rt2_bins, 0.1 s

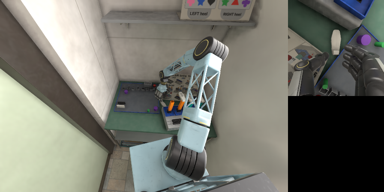R 658 -159 73, -22 5 -97, -30 95 12, 44, tips 0 -34 176, 30 33 178, 0 33 178, -30 33 178. Base. Camera 15 186 952, 62 -14 -77, -22 -98 0

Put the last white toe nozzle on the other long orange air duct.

0 128 128 126 128 128 127 182 128 128 128 128 128 128 128 128 128 128 128 128 128 128 128
